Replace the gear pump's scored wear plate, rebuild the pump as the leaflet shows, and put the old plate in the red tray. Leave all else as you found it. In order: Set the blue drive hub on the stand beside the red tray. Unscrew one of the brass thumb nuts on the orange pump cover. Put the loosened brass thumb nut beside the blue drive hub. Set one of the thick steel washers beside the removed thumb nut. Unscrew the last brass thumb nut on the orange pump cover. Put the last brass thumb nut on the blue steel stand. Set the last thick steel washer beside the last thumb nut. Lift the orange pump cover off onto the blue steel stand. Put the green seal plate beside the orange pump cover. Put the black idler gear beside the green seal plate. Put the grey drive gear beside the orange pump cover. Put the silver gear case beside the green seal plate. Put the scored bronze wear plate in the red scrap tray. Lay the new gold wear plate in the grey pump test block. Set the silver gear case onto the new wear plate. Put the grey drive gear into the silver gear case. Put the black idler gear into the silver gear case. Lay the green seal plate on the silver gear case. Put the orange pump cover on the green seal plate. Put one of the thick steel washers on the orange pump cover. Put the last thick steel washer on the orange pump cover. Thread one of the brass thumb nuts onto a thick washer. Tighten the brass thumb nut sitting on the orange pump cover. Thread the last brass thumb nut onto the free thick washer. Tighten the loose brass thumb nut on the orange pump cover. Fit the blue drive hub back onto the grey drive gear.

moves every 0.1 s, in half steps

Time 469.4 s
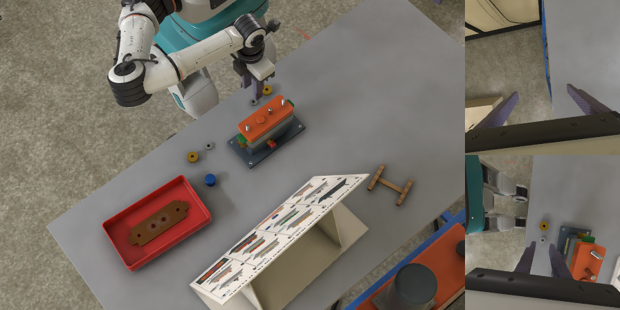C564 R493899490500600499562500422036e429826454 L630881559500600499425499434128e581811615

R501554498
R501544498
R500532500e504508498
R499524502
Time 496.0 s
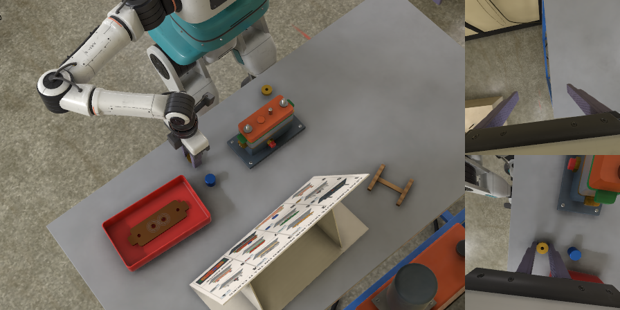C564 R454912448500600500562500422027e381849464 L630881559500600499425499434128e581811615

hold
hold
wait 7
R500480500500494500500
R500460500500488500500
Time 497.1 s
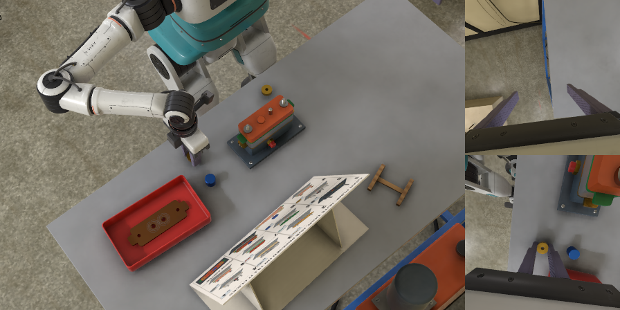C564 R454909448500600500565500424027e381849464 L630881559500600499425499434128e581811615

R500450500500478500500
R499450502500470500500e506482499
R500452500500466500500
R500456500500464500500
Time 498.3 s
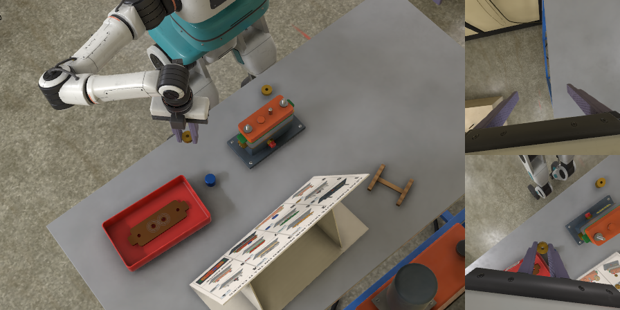C564 R454883448500600500600500492027e385842462 L630881559500600499425499434128e581811615

R512470501500466500500
R513472502500464500500e515480496
R517476504500464500500
R518478505500466500500
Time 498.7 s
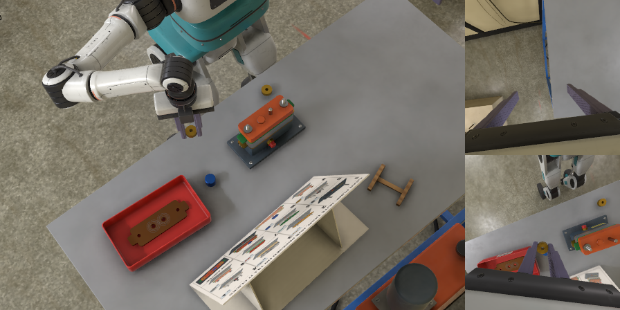C564 R458877449500600500598500519027e388838461 L630881559500600499425499434128e581811615

R523482505500466500500
R527484503500466500500
R528486504500466500500
R527490506500464500500
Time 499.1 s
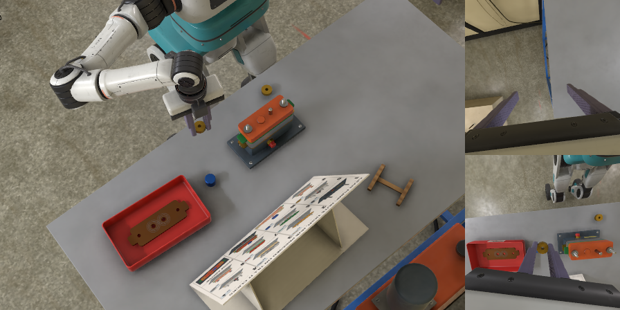C564 R464873450500600500589500545027e394835458 L630881559500600499425499434128e581811615

R529494507500464500500
R530496505500466500500
R530496505498466499500e525486495
R532498507498466499500
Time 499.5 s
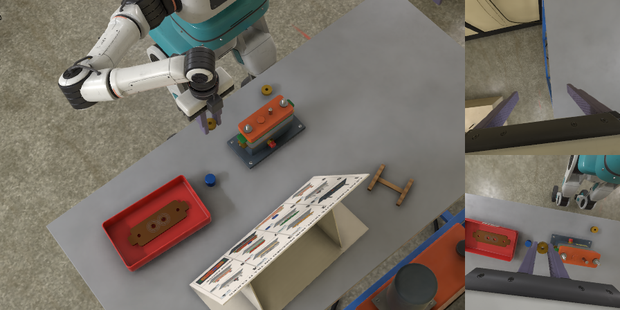C564 R470873451500600500574500567027e400833457 L630881559500600499425499434128e581811615

R533498505501466498500
R533498505501464498500
R534498506500464500500
R536496507498466499500
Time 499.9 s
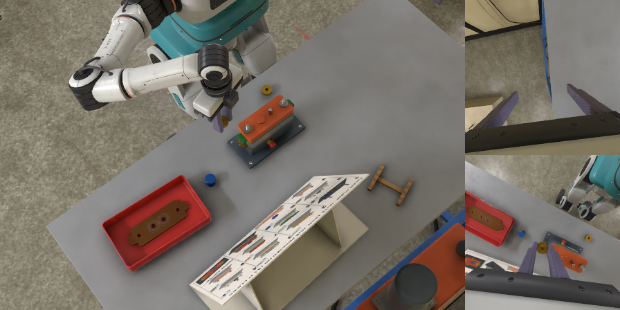C564 R478872453500600500553500585027e406831455 L630881559500600499425499434128e581811615

R539496509498466499500
R542498509500466500500e538486497
R547500509500466500500
R545506508500466500500
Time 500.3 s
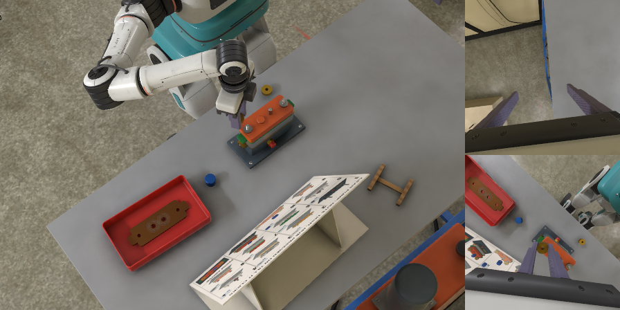C564 R488872455500600500528500596027e415829454 L630881559500600499425499434128e581811615

R533520508500474500500
R518532505498484499500
R509530501499492497500
R503522499
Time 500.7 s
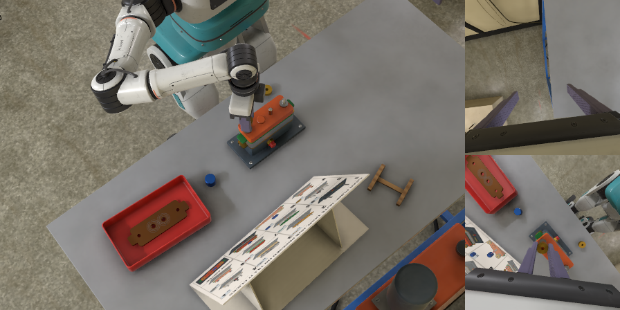C564 R492878456501600500518500598027e419831453 L630881559500600499425499434128e581811615

hold
R499502502
hold
hold
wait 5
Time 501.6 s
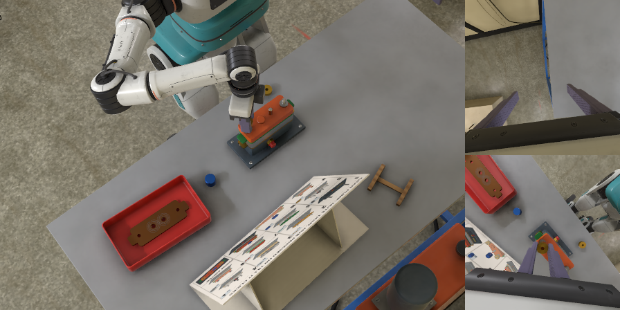C564 R492879456501600500518500598027e419832453 L630881559500600499425499434128e581811615

R501502498
R499502497
R498502499501500503500
hold
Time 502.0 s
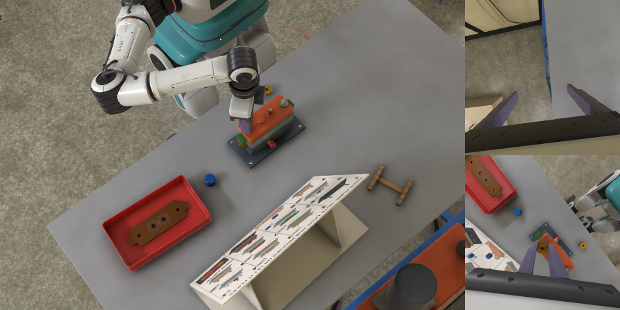C564 R492879456500600500518500598027e419832453 L630881559500600499425499434128e581811615

R500500500500500500500
hold
hold
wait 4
R500502500
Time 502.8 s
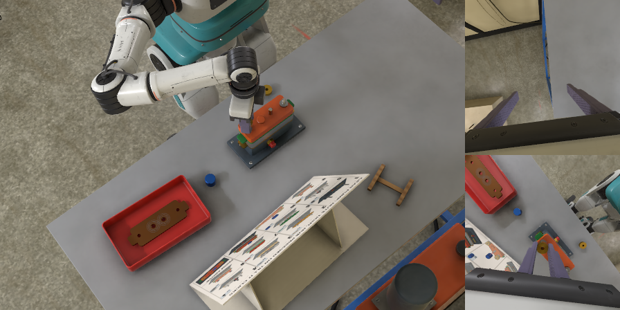C564 R492879456500600500518500598027e419832453 L630881559500600499425499434128e581811615

R502502501
R501502503
hold
R500500500
hold
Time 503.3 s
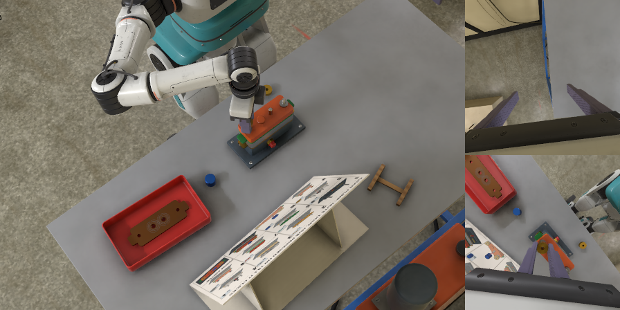C564 R492880456500600500518500598027e419832452 L630881559500600499425499434128e581811615

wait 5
R500502500
R500504500
R498506499
R498506499
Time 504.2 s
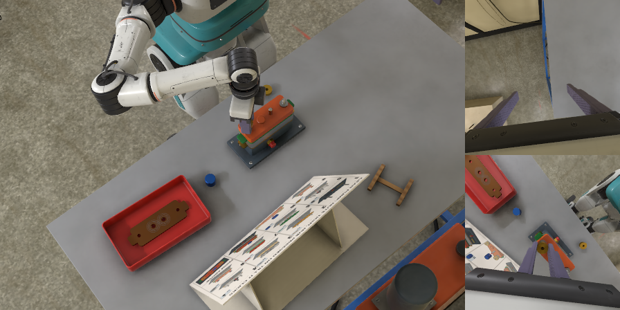C564 R492880456500600500518500598027e419832452 L630881559500600499425499434128e581811615

hold
R500504500
R500504500
R498504499
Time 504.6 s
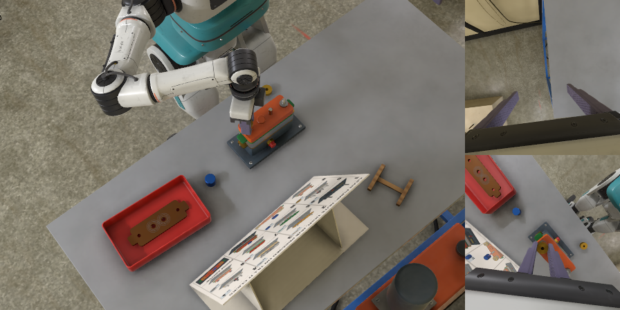C564 R492881456500600500518500598027e419833452 L630881559500600499425499434128e581811615

hold
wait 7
R498502499
R498506499
R498508499
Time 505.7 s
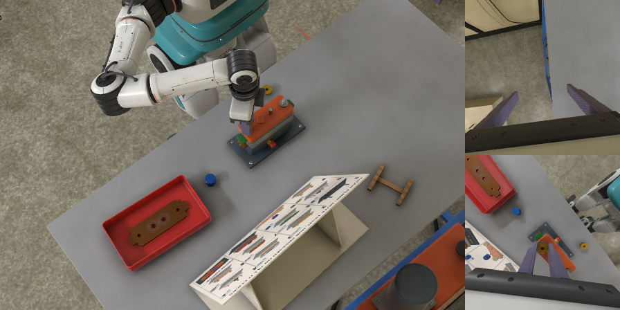C564 R492882456501600500518499598027e418833452 L630881559500600499425499434128e581811615

R498506499
R498506499
R498508499
R498508499
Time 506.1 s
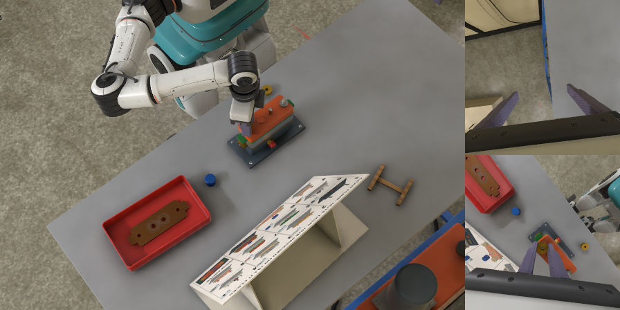C564 R492884456501600500518499598027e418834452 L630881559500600499425499434128e581811615

R498506499
hold
hold
hold
R497504498
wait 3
R498504499500522500500
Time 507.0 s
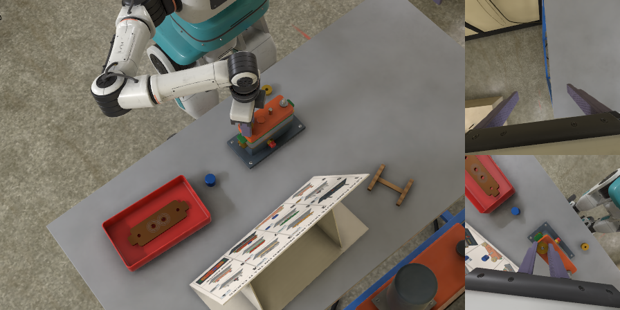C564 R492884456501600500520499598027e418834452 L630881559500600499425499434128e581811615

R498504499500548500500e498490503
R498504499500574500500
R498504499500596500500
R497504501500604500500
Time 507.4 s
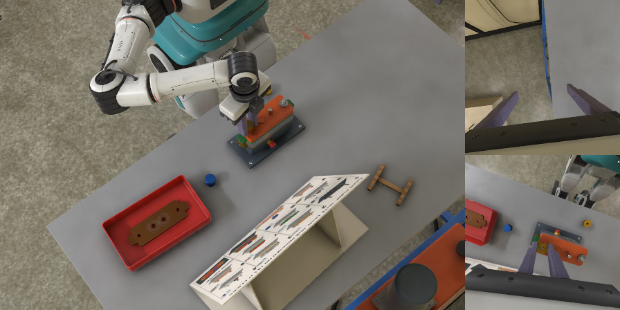C564 R492884455501600500573500569027e418832453 L630881559500600499425499434128e581811615

R497504501500606500500e497486505
R500504500500606500500
R500504500500606500500
R500504500500606500500e498488503
